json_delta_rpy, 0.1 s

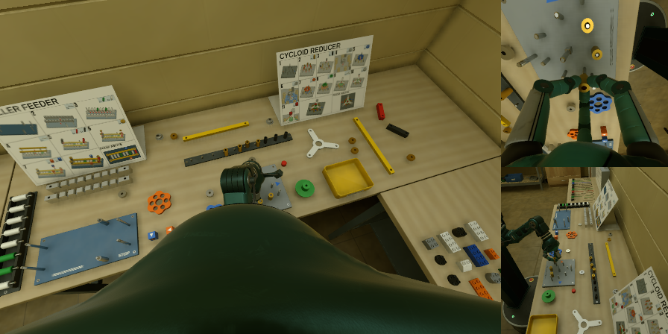R 379 -22 87, 0 0 -100, -89 46 0, 11, tips 0 -15 151, 11 7 152, -12 7 152. Base. Camera 95 -5 792, 48 -4 -88, -8 -100 0

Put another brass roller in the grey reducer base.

{"arm": {"position": {"x": -1.4, "y": -0.1, "z": -6.2}, "grip": 0.00}}
